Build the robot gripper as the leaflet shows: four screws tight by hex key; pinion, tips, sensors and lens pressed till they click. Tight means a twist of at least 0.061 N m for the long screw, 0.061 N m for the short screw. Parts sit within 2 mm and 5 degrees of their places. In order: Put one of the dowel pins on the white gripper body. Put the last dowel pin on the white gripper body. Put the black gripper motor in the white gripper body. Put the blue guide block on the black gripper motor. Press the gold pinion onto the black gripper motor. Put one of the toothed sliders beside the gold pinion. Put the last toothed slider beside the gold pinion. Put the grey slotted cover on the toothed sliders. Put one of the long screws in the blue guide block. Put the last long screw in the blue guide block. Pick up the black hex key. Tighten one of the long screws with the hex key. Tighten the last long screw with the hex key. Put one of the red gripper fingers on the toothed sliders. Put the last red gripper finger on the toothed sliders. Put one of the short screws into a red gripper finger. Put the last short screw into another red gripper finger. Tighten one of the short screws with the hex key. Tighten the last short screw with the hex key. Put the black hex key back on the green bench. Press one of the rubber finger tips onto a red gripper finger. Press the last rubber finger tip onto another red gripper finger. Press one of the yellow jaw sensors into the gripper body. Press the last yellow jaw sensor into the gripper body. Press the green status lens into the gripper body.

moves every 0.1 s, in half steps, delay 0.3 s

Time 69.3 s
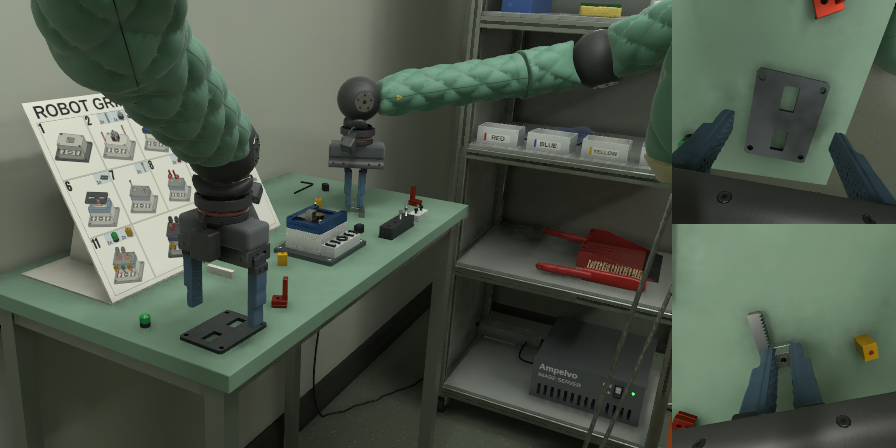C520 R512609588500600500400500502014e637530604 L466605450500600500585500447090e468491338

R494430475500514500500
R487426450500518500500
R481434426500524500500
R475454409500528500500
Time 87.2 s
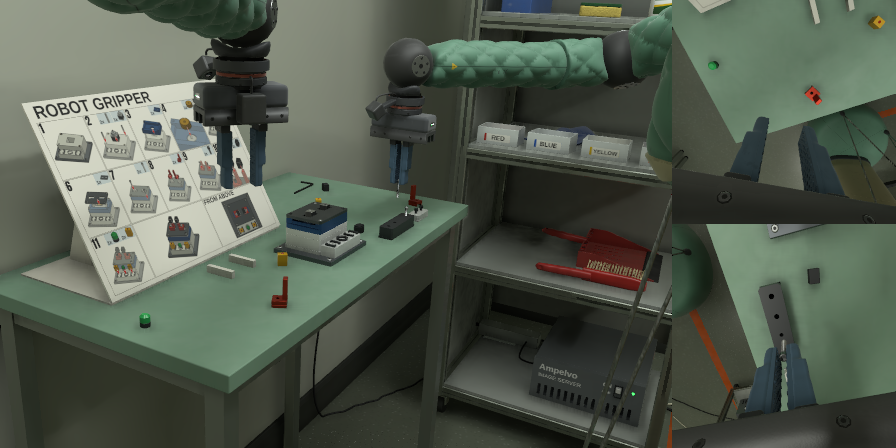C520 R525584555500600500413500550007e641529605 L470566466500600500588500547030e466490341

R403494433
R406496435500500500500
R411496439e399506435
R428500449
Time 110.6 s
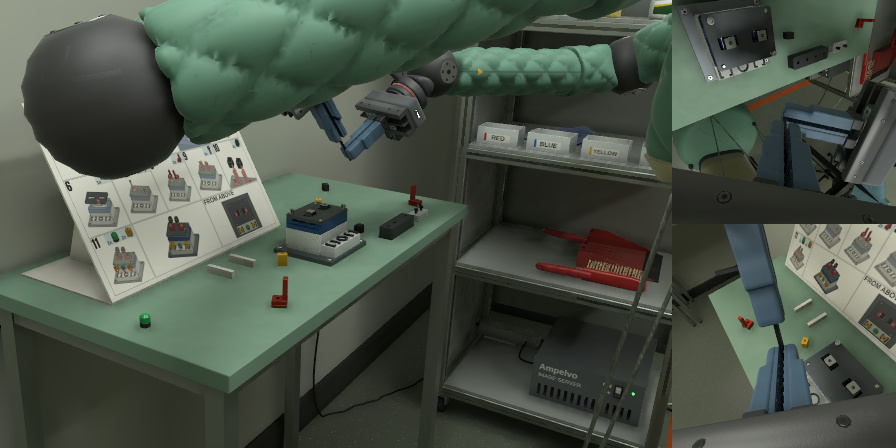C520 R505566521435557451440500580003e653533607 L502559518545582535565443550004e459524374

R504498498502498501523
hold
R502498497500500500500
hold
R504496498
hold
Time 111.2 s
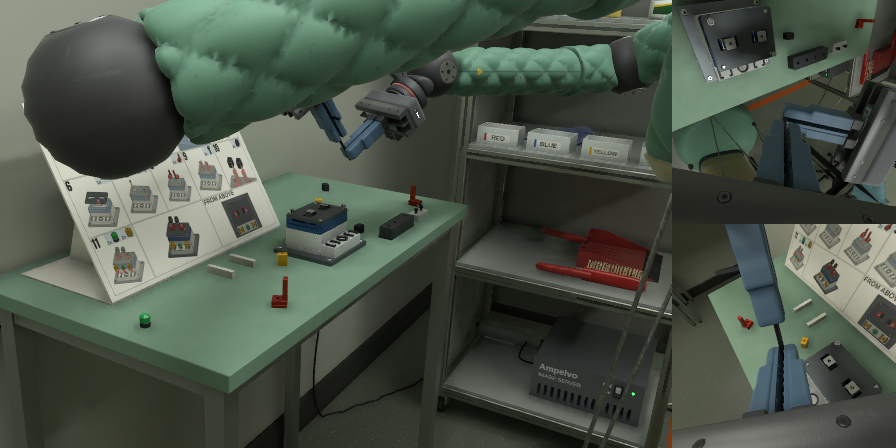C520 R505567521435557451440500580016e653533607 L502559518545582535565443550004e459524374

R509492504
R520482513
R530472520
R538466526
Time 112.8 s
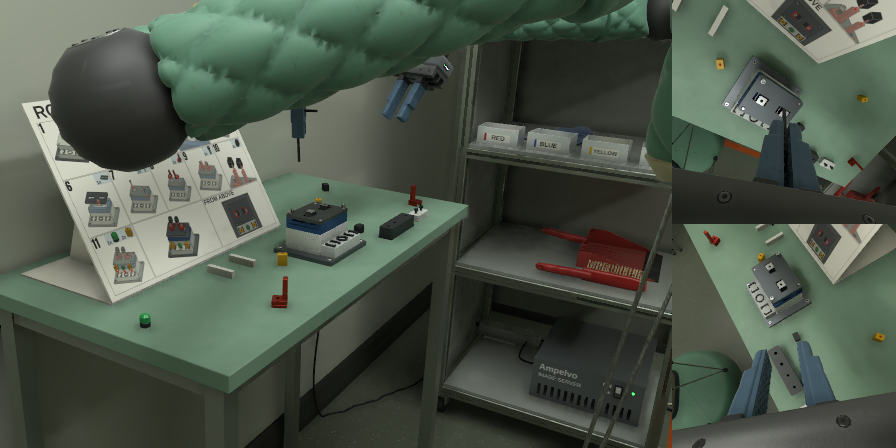C520 R530559568461585464433500574026e674504618 L484564528500598520495480598004e456529395

R544552598528490473500 L502542497484460495500
R538568586526492475500 L504532498491478496500
R533582569525494476500e464504498 L504522498495488496500
R525590551522494481500e458514496
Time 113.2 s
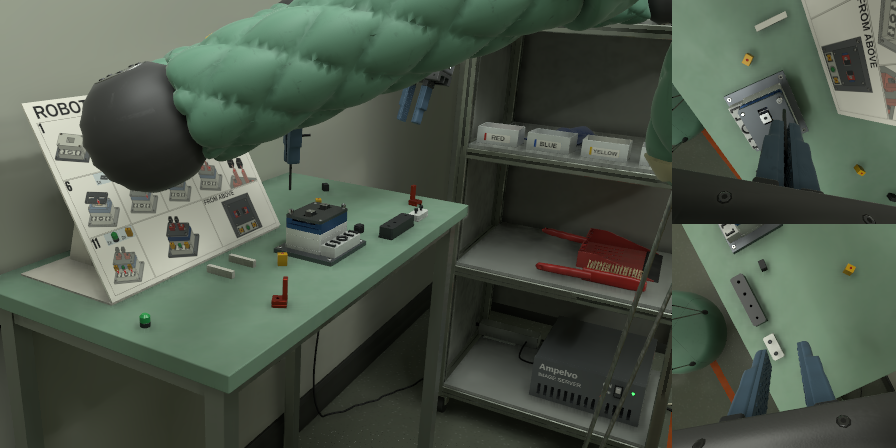C520 R540569594484597482427500568026e674497619 L483575528499600501452498588004e459536404

R517588535518496486500
R510572517514498491500 L501496498
R507558508510498493500
R505542504506498495500 L503496500
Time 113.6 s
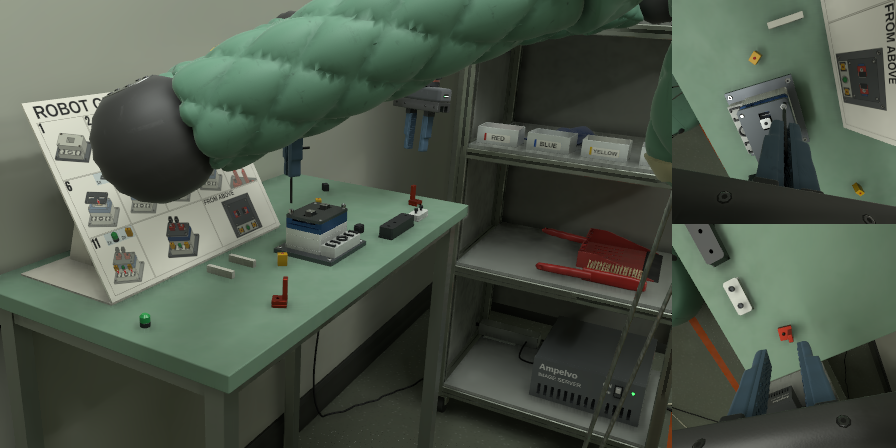C520 R544587604497600496425500566026e669499618 L483578528500600500449500586004e459538404

R504526501
hold
hold
hold
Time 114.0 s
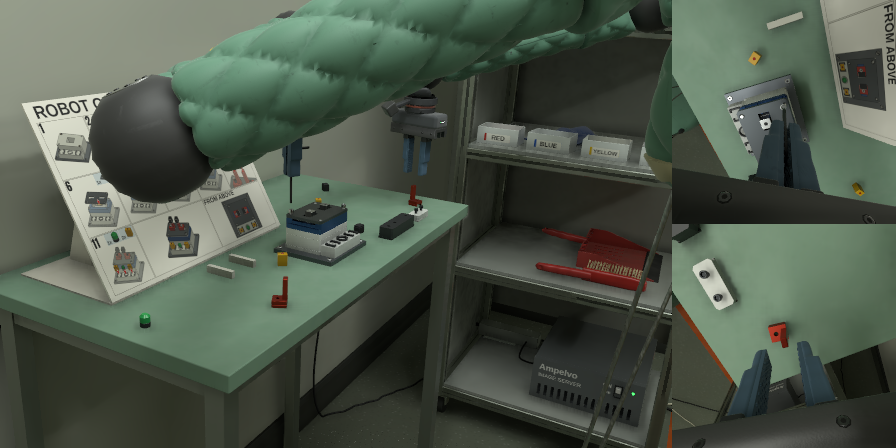C520 R545596605500600500424500565026e666502618 L483578528500600500449500586004e459538404

hold
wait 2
L503506500e500500510
L506514499
L506514499
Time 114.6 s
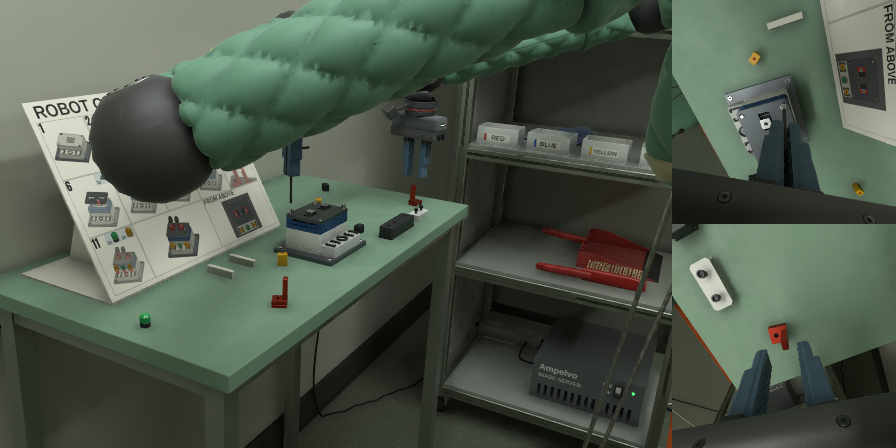C520 R545596605500600500424500565026e666502618 L483578527500600500449500586003e459538404

L503510500
L503506500
L503506500
hold
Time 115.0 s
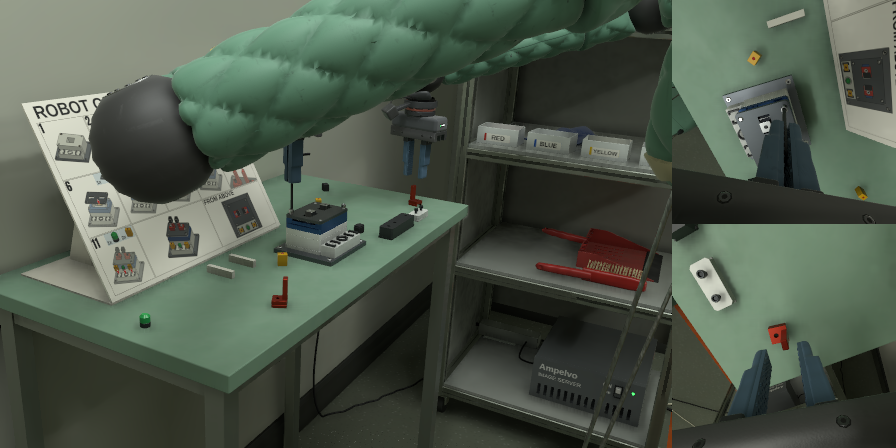C520 R545596605500600500424500565026e666502618 L483581527500600500449500586003e460538404

hold
L503500500502548501500
L503498500502594501500
L503498500500614500500
L503498500499616502500e488474513
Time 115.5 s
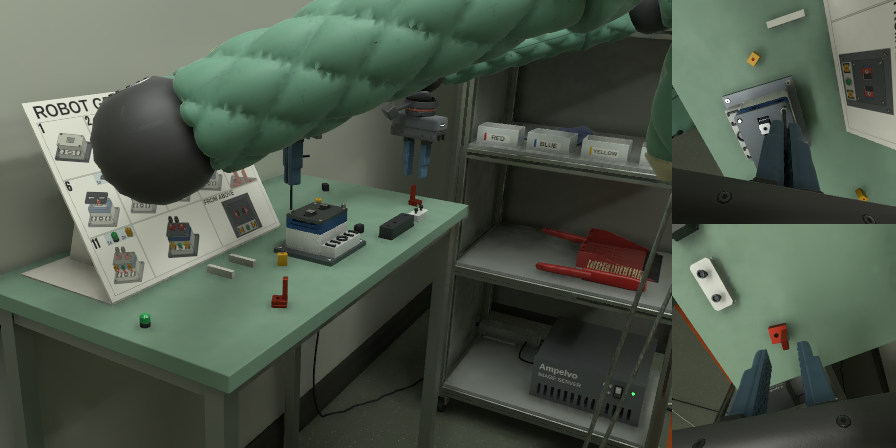C520 R545596605500600500424500565026e666502618 L483581527500600500452500588003e459538404

L503498500500612500500
L501498498500612500500
L501498498502612501500
L501498498502612501500
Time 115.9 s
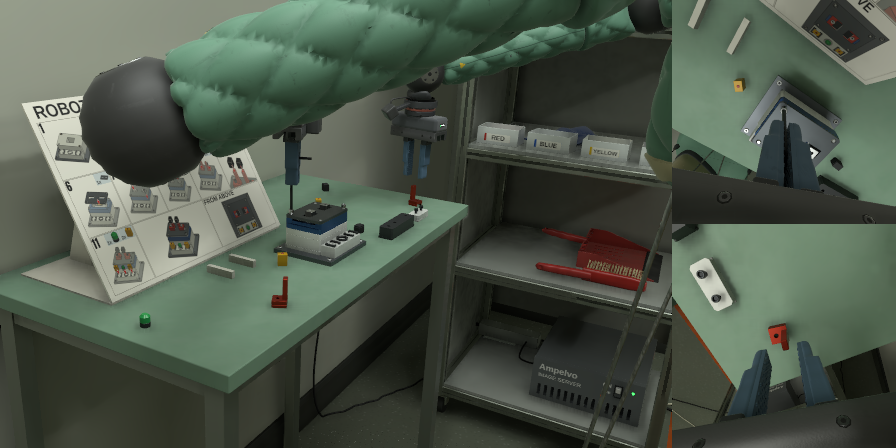C520 R545596605500600500424500565026e666502618 L483581527500600500544500590004e457531404

L501498498500614500500e490478513
L503498500499612502500
L502498501500612503500
L500498500500614500500
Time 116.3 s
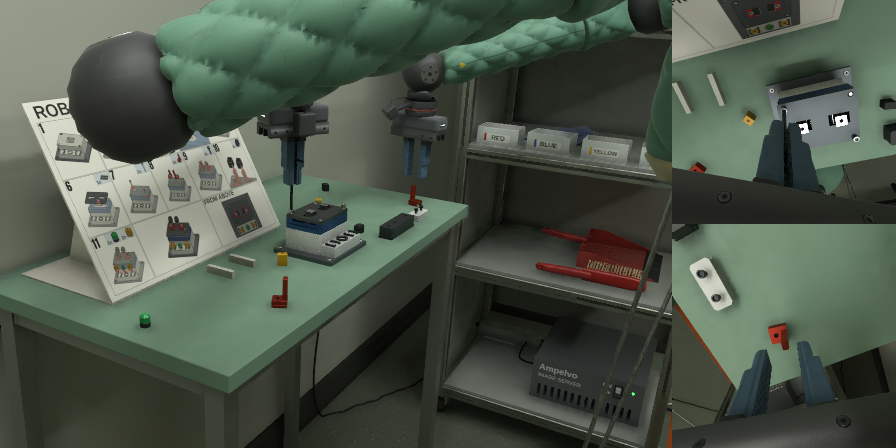C520 R545596605500600500424500565026e666503618 L483581527500600500593500536004e455526404

L500498500500610500500e493482512
L502498501502608501500
L502498501502608501500
L502498501502608501500
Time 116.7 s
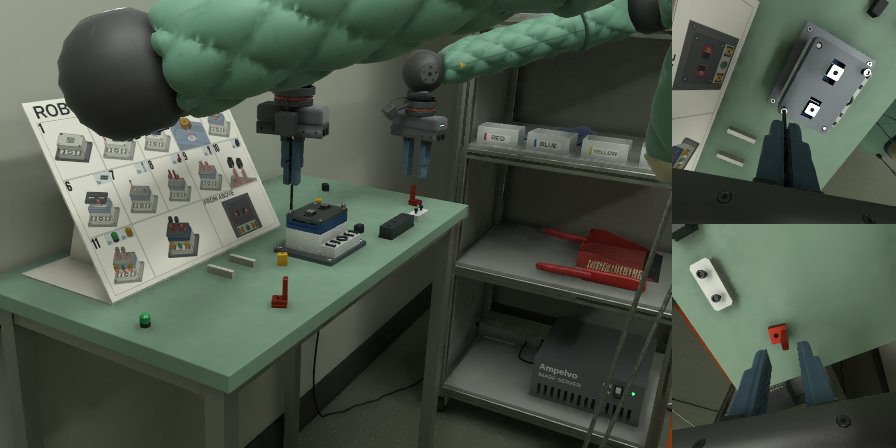C520 R545596605500600500424500565026e666503618 L483581527501600500589499454004e453522404

L502498501502606501500
L502498501500608503500e495484516
L502498501500606503500
L502498501500606500500
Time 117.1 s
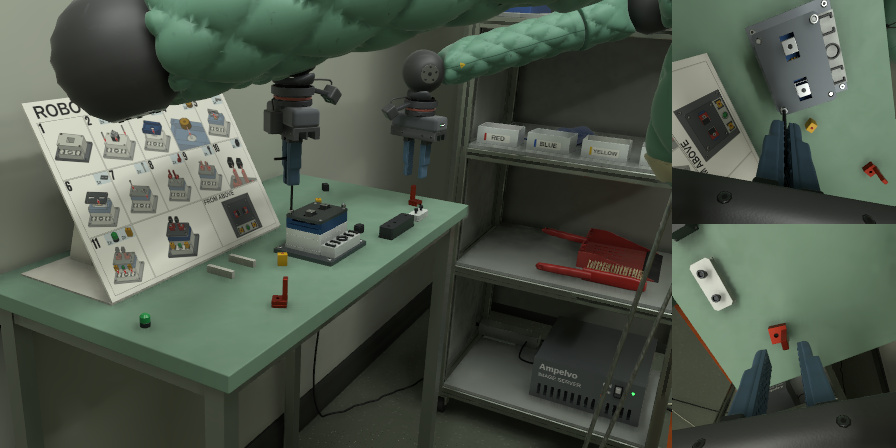C520 R545596605500600500424500565026e666503618 L483581527501600500517500402004e452518405

L502498501500606500500
L503498500502608501500
L503498500502608501500e496486515
L504498501502600501500
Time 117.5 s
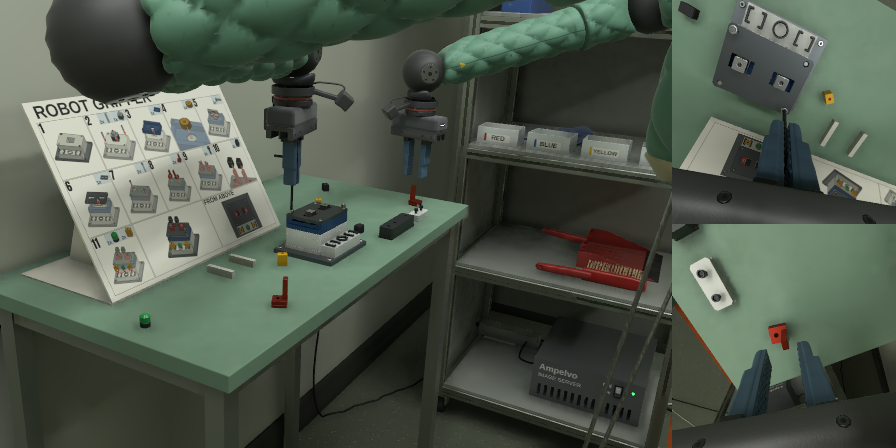C520 R545596605500600500424500565026e666502618 L483582527501600499449500414004e451515406

L504498501502588501500
L503498500502568501500
L502498501500534500500
hold
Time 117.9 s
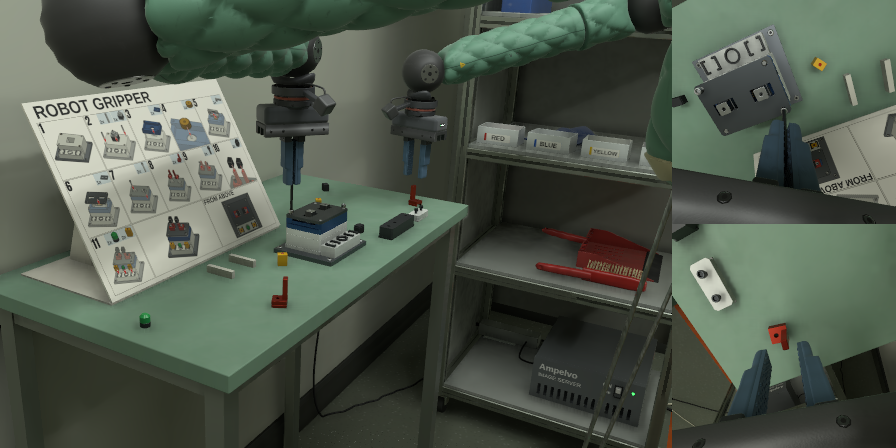C520 R545596605500600500424500565026e666502618 L483582527500600500402500481003e450511406

hold
L503492500502484501500
L503486500502464501500
L503484500502434501500
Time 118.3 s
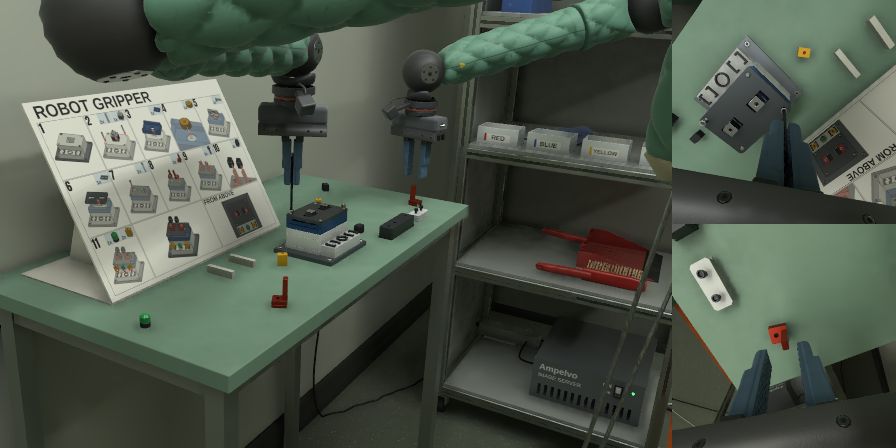C520 R545596605500600500424500565026e666502618 L483582528500600499400500496003e450511407

L501488498500406500500e501510508
L501492498500394500500
L503494500500394500500
L503496500500392500500
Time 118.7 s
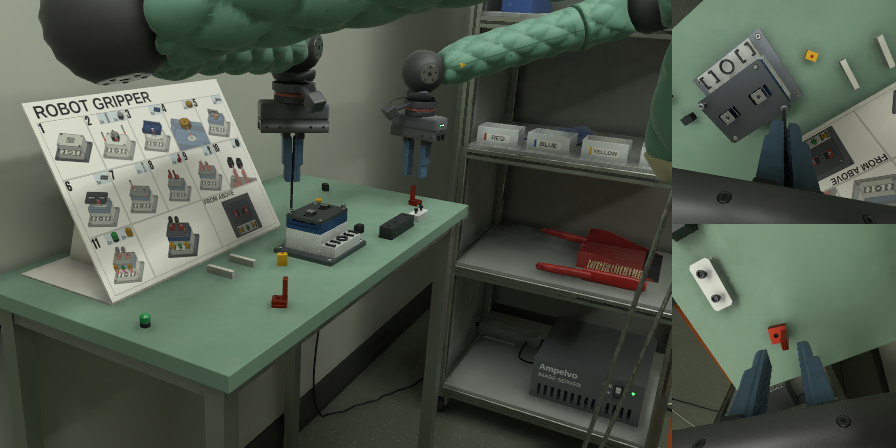C520 R545596605500600500424500565026e666502618 L483580528500600500408500460003e450512406

R501498498 L501496498499394502500
L501496498499392502500e504516511
L504496498500392500500
L506496499500392500500
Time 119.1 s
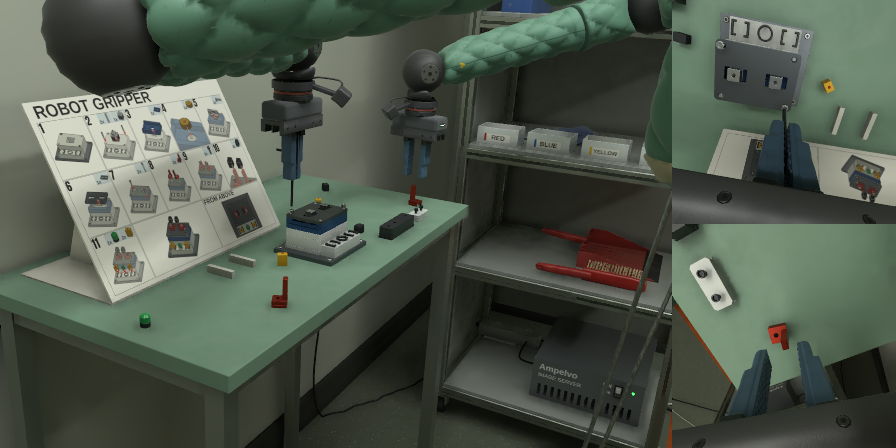C520 R545596605500600500424500565026e666503618 L483579528500600500465500406003e451515405

L506496499500392500500
L503496500500394500500
L503496500500392500500e504518511
L504496498499394502500
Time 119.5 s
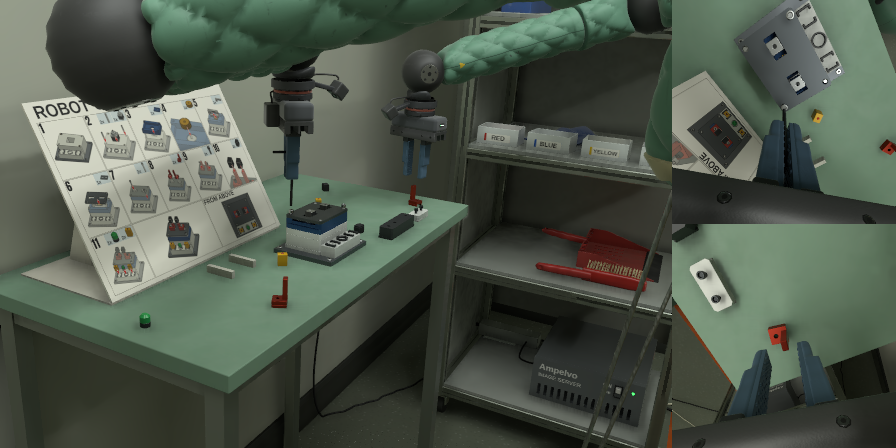C520 R545596605500600500424500565026e666502618 L483579527500600500553500415003e452519405

L503494500499392502500
L503496500500392500500
L504496498502392501500
L504496498502388501500e509522512
